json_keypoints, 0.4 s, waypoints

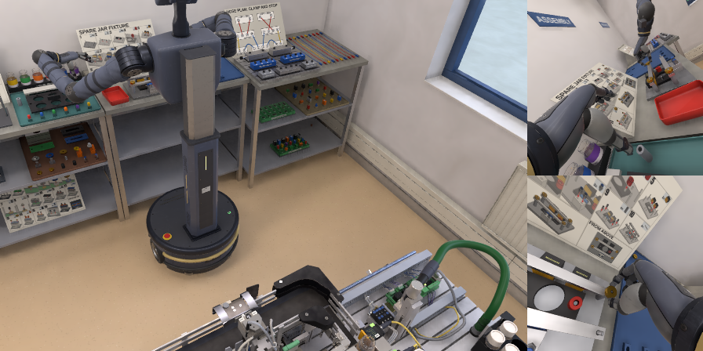R 525 -83 89, 0 -1 -100, 99 -14 0, 9, tips 10 31 125, 20 64 126, 6 45 69, -10 42 62, -22 41 56. L 582 329 143, 15 -48 -86, -25 83 -50, 96, tips 15 12 123, 21 -106 124, 4 -106 125, -13 -107 122, -28 -104 102. Base. Camera -1597 701 1247, 61 -45 -65, -53 -84 8
{"right": {"points": [524.6, -81.9, 208.5, 510.5, -80.5, 88.5, 539.0, -84.7, 88.6], "thumb": [9.7, 30.5, 124.7], "index": [20.0, 63.8, 126.1], "middle": [6.1, 44.9, 68.9], "ring": [-9.9, 42.0, 62.3], "little": [-21.6, 41.1, 56.1]}, "left": {"points": [563.8, 386.2, 246.7, 566.9, 376.4, 113.8, 596.3, 280.6, 172.1], "thumb": [15.0, 12.0, 123.1], "index": [21.1, -105.7, 124.2], "middle": [4.0, -106.2, 125.3], "ring": [-12.5, -106.9, 121.5], "little": [-28.1, -104.4, 102.2]}, "base": [0.0, 0.0, 0.000]}

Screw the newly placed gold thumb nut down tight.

{"right": {"points": [523.5, -81.2, 208.5, 508.1, -79.1, 88.3, 540.7, -84.2, 88.6], "thumb": [15.7, 25.8, 124.4], "index": [15.3, 68.1, 125.8], "middle": [6.1, 44.9, 67.1], "ring": [-9.9, 42.0, 62.4], "little": [-21.1, 41.1, 55.3]}, "left": {"points": [563.6, 386.1, 247.0, 566.4, 375.8, 114.2, 596.0, 280.2, 172.9]}, "base": [-0.1, 0.0, 0.001]}
